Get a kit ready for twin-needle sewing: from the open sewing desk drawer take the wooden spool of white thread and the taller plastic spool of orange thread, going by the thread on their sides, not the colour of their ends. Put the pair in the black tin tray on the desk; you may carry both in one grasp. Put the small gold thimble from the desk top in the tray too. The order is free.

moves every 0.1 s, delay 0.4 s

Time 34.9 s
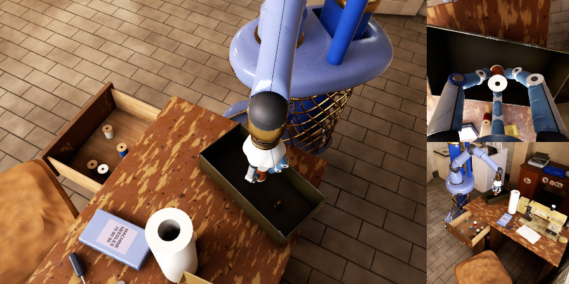C557 R529688350508599507536504407028t500478646i518510646m480511646e538586417

R500506500
hold
R500500500
hold
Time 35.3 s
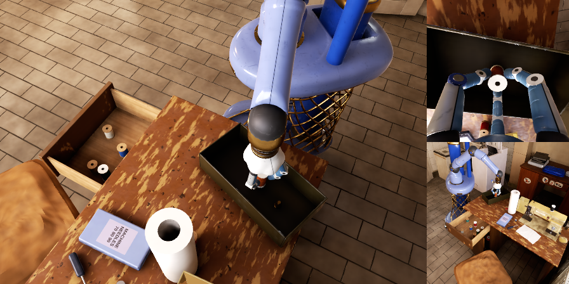C557 R529695350509599507536504407028t500478646i518510646m480511646e537589414

hold
R500501500
R500502500
R500504500501500499500
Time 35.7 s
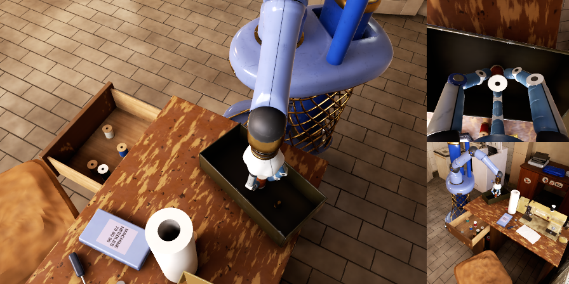C557 R529696350509599507536503407028t500478646i518510646m480511646e537590413

R500505500502500498500
R499504500i496496498m504498499
R499503500501500499500
hold
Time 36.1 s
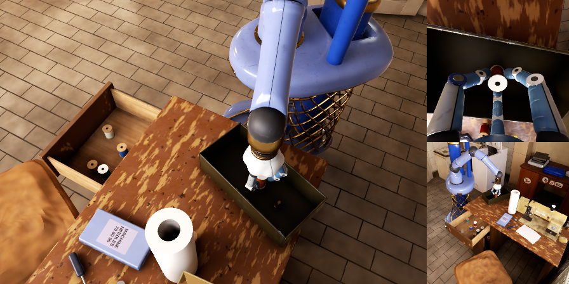C557 R529697350509599507536503407028t500478646i518510646m480511646e537590413

Rt500504499i495496498m504497499
Rt500505498m505497498
hold
hold
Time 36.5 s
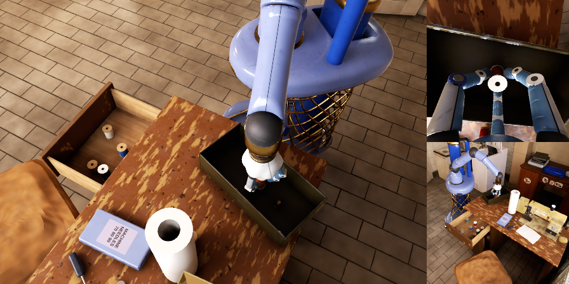C557 R529698350511599509536505407027t500478646i518510646m481511646e536592412

Rt500502499i497498499m502499499
Rt500500501i499500500m500500501
Rt500499500i501500500m499500500
Rt500498500i502501500m498501500
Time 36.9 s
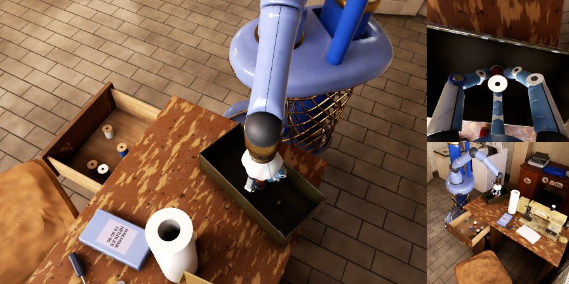C557 R529698350511599509536505407027t500478646i518510646m481511646e536592412

Rt500498500i502501500
Rt500497500i502502500m497502500
Rt500494500i507504500m494504500
Rt500494500i506504500
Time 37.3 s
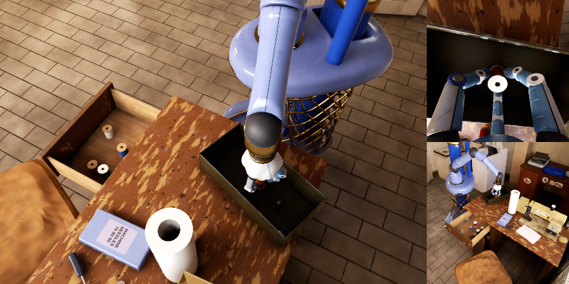C557 R529699350511599509536505407030t500477647i519510647m480511647e536592412

hold
hold
hold
hold
